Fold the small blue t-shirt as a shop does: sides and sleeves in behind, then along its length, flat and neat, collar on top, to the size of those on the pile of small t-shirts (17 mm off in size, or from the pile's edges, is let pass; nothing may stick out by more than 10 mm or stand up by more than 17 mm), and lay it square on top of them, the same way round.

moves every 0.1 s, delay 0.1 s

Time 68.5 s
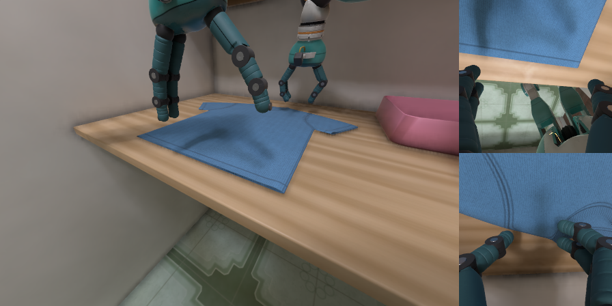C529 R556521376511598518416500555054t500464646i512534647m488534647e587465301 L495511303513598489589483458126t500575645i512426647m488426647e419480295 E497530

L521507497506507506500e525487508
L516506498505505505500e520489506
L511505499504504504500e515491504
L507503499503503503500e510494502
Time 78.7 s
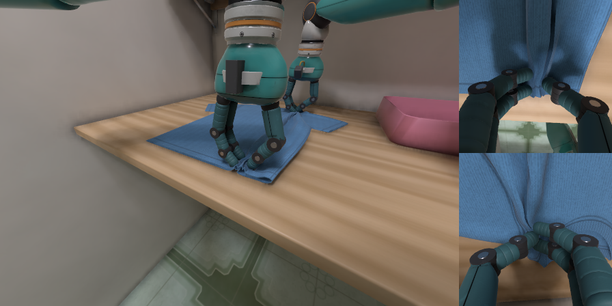C529 R556531376502600509416497555000t500495642i512505645m488503644e583470302 L507531302499600501584502445009t500516645i512490647m488490647e433477299 E497530

Li500505500m500505500
Lt500495500i500505500m500505500
Lt500500499i500506500m500506500
Lt500500499i500506499m500506499
Li500507499m500507499
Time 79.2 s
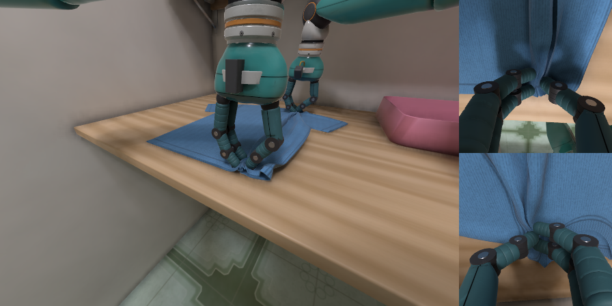C529 R556531376502600509416497555000t500495642i512505645m488503644e583470302 L506530302499600501584502445004t500514646i512493647m488493647e433477299 E497530

Lt500489496i500507496m500507496
Lt500480492i500513493m500513493
Lt500472486i500519489m500518489
L500503500i500518490
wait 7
R500500500 L500501500
R500498500501500499500 L500499500
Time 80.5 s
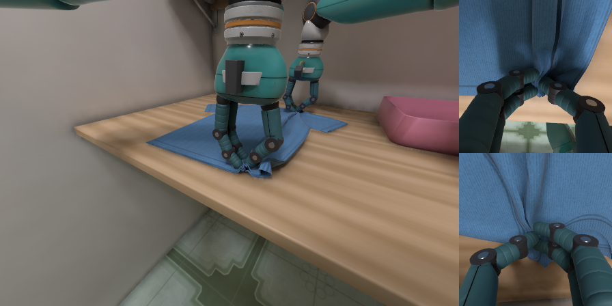C529 R556531376502600509416497555000t500495642i512505645m488503644e583470302 L506531302499600501584502445000t500512645i512496646m488496646e433477299 E497530

R500495500502500499500 L500497499
R500493500502500499500 L500494498
R499491500503501499500i500486493 L500491499
R498489500503500498500 L499490500
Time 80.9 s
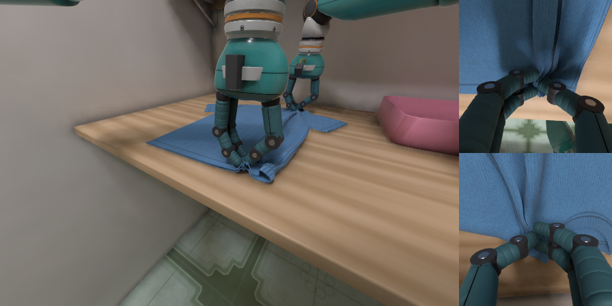C529 R556529376503599511416497555000t500496641i512505645m488503644e584470301 L506529301498600501584502445000t500511645i512497646m488496646e433476299 E497530

R498489500506500497500 L498489501
R498489499508501495500 L498487501499500499500
R497488498509501495500 L497486499
R495487499509500495500 L495487498
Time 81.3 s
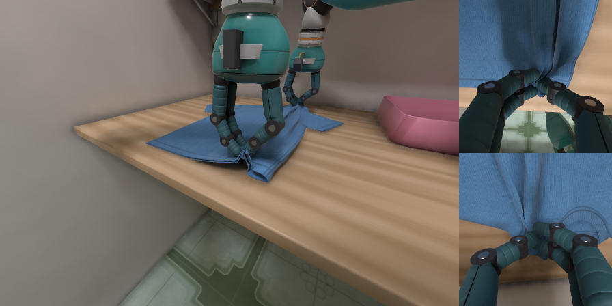C529 R555523376509597521417496555000t500496641i512505645m488503644e589467300 L506523302499600500584501445000t500511645i512497646m488497646e432472299 E497530

R494487498508500495500 L494487498
R495487498508501496500 L495487499
R495489498507500497500 L496489498
R496491498505500497500 L496491498499500500500
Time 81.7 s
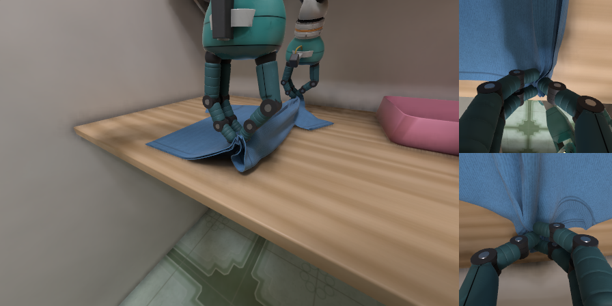C529 R553518376515594532417495555000t500496641i512505645m488503644e591465299 L504518301499600500584501445000t500511645i512497646m488497646e430470299 E497530

R498494499
L499498500
hold
hold
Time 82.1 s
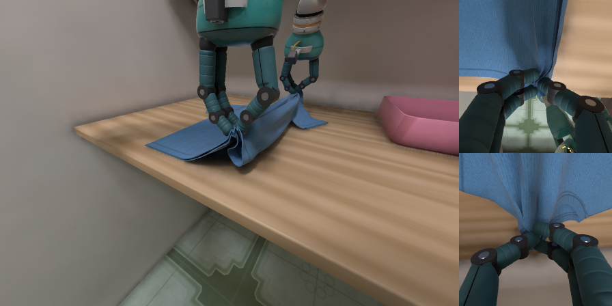C529 R552515375518592536417495555000t500496641i512505645m488503644e592464299 L503516301499600500584500445000t500511645i512497646m488497646e429469299 E497530

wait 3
R499497499503500499500 L498497499
R497493498505500498500 L497494499e495489500
R496491498505501497500t500515492 L496491499e493484500
R495489498506501497500 L495489499e493485500
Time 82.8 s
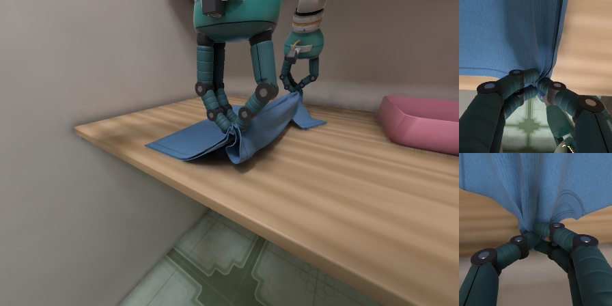C529 R551513375520589540417494555000t500496641i512505645m488503644e592463299 L502514300500600500584500445000t500511645i512497646m488497646e428465299 E497530

R494489498507500497500i500485493m500486493e501493500 L493488499e493488500
R494487498507500496500 L493487499
R493486498508501496500t500515491 L493486499
R493487499508501496500i500485492m500485493 L493486499
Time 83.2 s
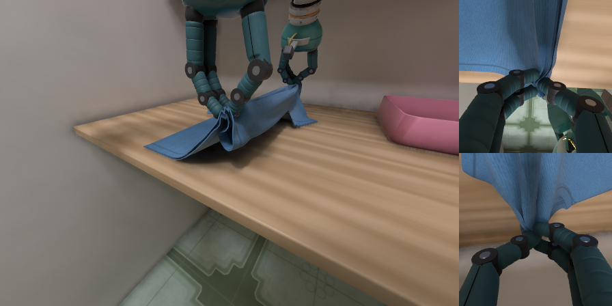C529 R549507374525584549417493555000t500497641i512505645m488503644e592460299 L499508300500600500584500446000t500511645i512497646m488497646e425460299 E497530

R494486499507501497500t500515491 L493485499
R494485499507501497500i500485493 L493485498e493484498
R494486499506500497500t500511494i500491495 L493485498e492479497
R492486499505500497500i500494497 L493484498e490480496
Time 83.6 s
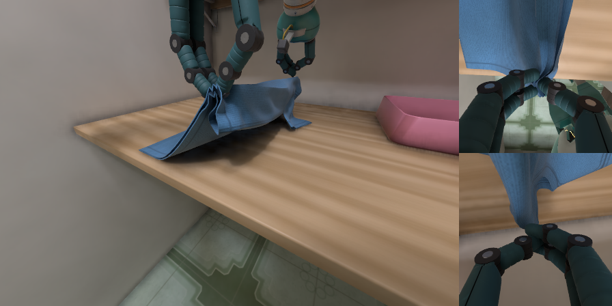C529 R547502374529577557417491555000t500502639i512495640m488498643e592459299 L496502299500600500584500445000t500511645i512497646m488497646e423456299 E497530

R493485499505501497500i500494497m500489495 L493485498e493488497
R493487499505501498500t500511494 L494487498e495494498
R494490498504500498500i500493497m500488494 L495489498e495494498
R495489499504500498500t500512493 L496488499
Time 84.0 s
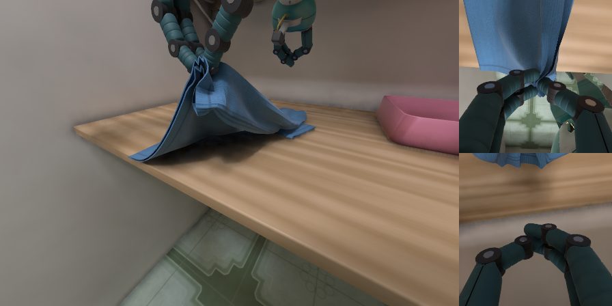C529 R544496374533571562417490555000t500502640i512495641m488499643e589457300 L493496299500600500584500445000t500511645i512497646m488497646e420450297 E497530

R496491499503501498500i500492496m500487494 L497490500
R496492499502501498500 L498492501
R498495500502500499500t500513492m500487493 L499495500
hold
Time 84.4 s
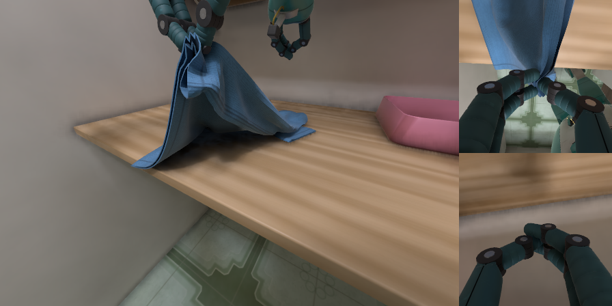C529 R541491373535567565417490555000t500502640i512495642m488498644e587455301 L492491299499600500584500445000t500511645i512497646m488497646e419447297 E497530

Ri500492496
hold
Ri500491495
Rt500512493i500492496m500488494
Rm500489494
Rt500511493i500493496
Rt500509495i500495497m500491495
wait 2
Ri500495498m500492496
Rt500508496
Ri500496498
Rt500505497i500498499m500494497
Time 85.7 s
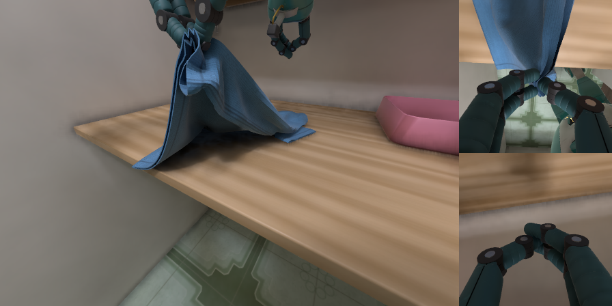C529 R542491373535567566417489555000t500502641i512496643m488499644e588455301 L492491298499600500584500445000t500511645i512497646m488497646e419447297 E497530

Rt500503499i500500499m500496498
Ri500500499
Rt500505498i500498499m500494497
Rt500506497i500497499
Rt500504497i500498499m500494497
Rt500502499i500499500m500496498
hold
Rt500506497i500497499m500493497
Rt500504498i500498499m500495497
Rt500503499i500499500m500496498
Rt500502499i500500499
hold
Rt500501499i500501500m500497498
Rt500505497i500497499m500493497
Rt500507496i500495498m500491496
Rt500509495i500494497m500490495
Rt500506497i500497499m500493497
Rt500505498i500498499m500494497
Rt500504498m500495497
Rt500502499i500500501m500497498
Rt500501500i500501501m500497499
Rt500502499i500499500m500496498
Rt500500501i500501500m500497499
Rt500498501i500503501m500499500
hold
Rt500497502i500503502m500499500
Rt500498501i500502501m500498499
Rm500499499
Rt500495502i500505502m500501500
Rt500497501i500503501m500500499
Rt500501500i500501500m500497498
Rt500503499i500499499m500495498
Rt500506497i500496498m500492497
Rt500503498i500498499m500494497
Rt500499500i500500501m500497498
Ri500501501m500497499
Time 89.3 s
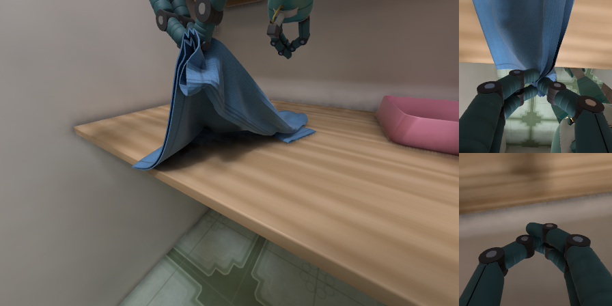C529 R542491373535567566417489555000t500502642i512497643m488501645e588455301 L492491298499600500584500445000t500511645i512497646m488497646e419447297 E497530

Rt500503499i500498499m500495498
hold
Rt500502499i500500499m500496498
Rt500499501i500502501m500499499
Rm500498499
Rt500502499i500499500m500496498
Rt500501500i500501500m500497499
Rt500499501i500502501m500498499
Ri500501501
Rt500497501i500502501m500499499
Rt500496502i500503502m500500501
Rm500500501
Rt500499500i500501500m500497499
Rt500493503i500506502m500502500
Rm500503501
R500502499499500500500t500491504i500509503m500505501
R500505498497500501500t500479505i500521504m500517502
R500509496496500502500t500464505i500535504m500526502
R501511495496499502500t500459504i500540503m500531502
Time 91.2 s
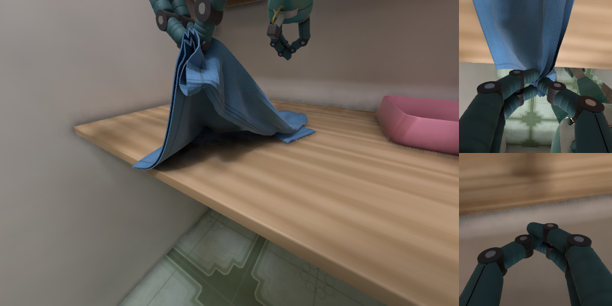C529 R542492373535568565417490555000t500501641i512499643m488503645e588455301 L492491298499600500584500445000t500511645i512497646m488497646e419447297 E497530

R501512495495499502500
R502513495495500503500t500485499i500516499m500518499
R503513494494500503500
R504514492493499503500
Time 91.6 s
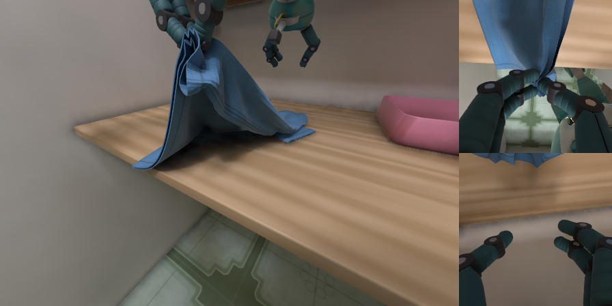C529 R542497371531574560417491555056t500462646i512537647m488533647e589458300 L492491298499600500584500445000t500511645i512497646m488497646e419447297 E497530

R503514492493499503500
R502514493493499504500
R502514493493500504500
R503515492492500504500
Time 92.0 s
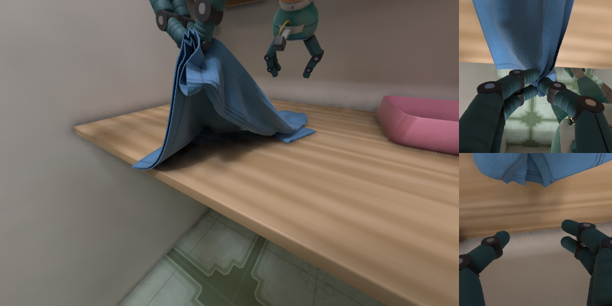C529 R543504367527581552417492555064t500459646i512539647m488540647e592460299 L492491298499600500584500445000t500511645i512497646m488497646e419447297 E497530

R503515492491499505500e505502498
R503515492489499506500
R502513493488499506500
R502513493487499506500
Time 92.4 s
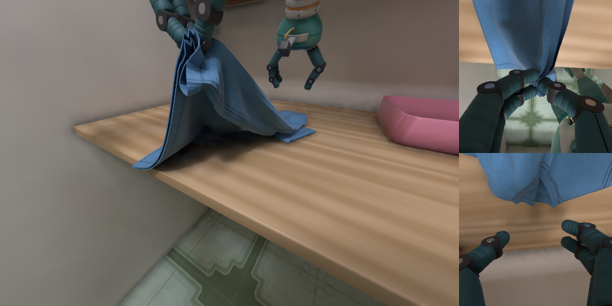C529 R544510363520589541417493555064t500459646i512539647m488540647e594461298 L492491298499600500584500445000t500511645i512497646m488497646e419447297 E497530

R502511493488499506500
R501511493490499506500
R501510494491500505500
R500509496492500504500
